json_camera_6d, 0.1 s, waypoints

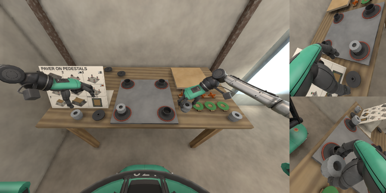R 252 52 582, 0 66 75, -99 8 -8, 50, tips 15 13 125, 24 78 125, 6 77 125, -10 42 56, -22 41 51. L -298 16 460, 0 66 75, -70 54 -47, 84, tips 15 2 124, 23 -96 126, 6 -96 125, -10 -40 66, -21 -39 59. Base. Head 0 45. Camera 587, 0 -66 -75
{"right": {"position": [0.252, 0.052, 0.582], "rotation": [0.111, 0.745, -0.658, -0.994, 0.081, -0.076], "gripper": 0.050, "thumb": [0.015, 0.013, 0.125], "index": [0.024, 0.078, 0.125], "middle": [0.006, 0.077, 0.125], "ring": [-0.010, 0.042, 0.056], "little": [-0.022, 0.041, 0.051]}, "left": {"position": [-0.298, 0.016, 0.460], "rotation": [0.713, 0.524, -0.465, -0.701, 0.536, -0.470], "gripper": 0.084, "thumb": [0.015, 0.002, 0.124], "index": [0.023, -0.096, 0.126], "middle": [0.006, -0.096, 0.125], "ring": [-0.010, -0.040, 0.066], "little": [-0.021, -0.039, 0.059]}, "base": [0.000, 0.000, 0.000], "head": [-0.001, 0.785]}

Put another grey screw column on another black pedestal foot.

{"right": {"position": [0.217, 0.047, 0.584], "rotation": [0.399, 0.686, -0.609, -0.917, 0.301, -0.262], "gripper": 0.035, "thumb": [0.018, 0.047, 0.116], "index": [0.022, 0.061, 0.122], "middle": [0.006, 0.060, 0.120], "ring": [-0.010, 0.042, 0.057], "little": [-0.021, 0.041, 0.052]}, "left": {"position": [-0.298, 0.016, 0.460], "rotation": [0.713, 0.524, -0.466, -0.701, 0.537, -0.470], "gripper": 0.085, "thumb": [0.015, 0.003, 0.124], "index": [0.023, -0.096, 0.126], "middle": [0.006, -0.097, 0.125], "ring": [-0.010, -0.040, 0.066], "little": [-0.021, -0.039, 0.059]}, "base": [0.000, 0.000, 0.000], "head": [0.006, 0.786]}
